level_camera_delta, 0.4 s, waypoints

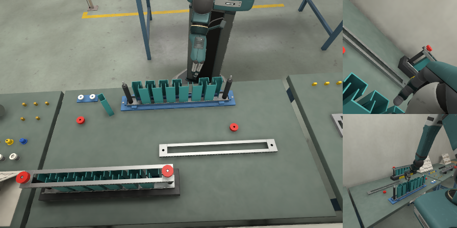R 72 594 539, -10 99 -6, -13 -8 -99, 6, tips 15 31 124, 15 63 126, 6 43 73. Base. Camera 773, -4 86 50, 100 4 0

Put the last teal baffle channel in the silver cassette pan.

R346487475501526505501t500500500i499500500m500500500 B500500500
